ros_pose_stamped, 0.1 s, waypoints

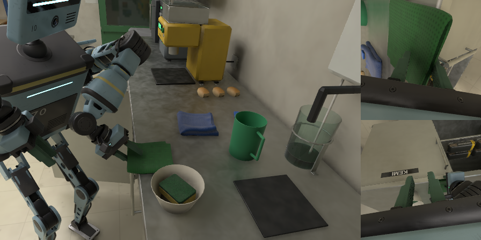R 423 -184 131, 29 37 -88, -78 62 0, 26. L 500 54 16, 52 51 -68, -49 -47 -73, 38. Camera 944 -434 568, -42 74 -52, 85 53 8
right_pose: {position: {x: 0.4233, y: -0.1844, z: 0.1306}, orientation: {x: -0.422, y: 0.874, z: 0.106, w: 0.215}}
right_gripper: {position: 0.0264}
left_pose: {position: {x: 0.5003, y: 0.0540, z: 0.0156}, orientation: {x: -0.844, y: 0.360, z: -0.155, w: 0.367}}
left_gripper: {position: 0.0384}

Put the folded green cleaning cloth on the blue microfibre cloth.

right_pose: {position: {x: 0.4234, y: -0.1842, z: 0.1305}, orientation: {x: -0.421, y: 0.874, z: 0.106, w: 0.217}}
left_pose: {position: {x: 0.5010, y: 0.0549, z: 0.0238}, orientation: {x: -0.845, y: 0.359, z: -0.153, w: 0.366}}
left_gripper: {position: 0.0210}
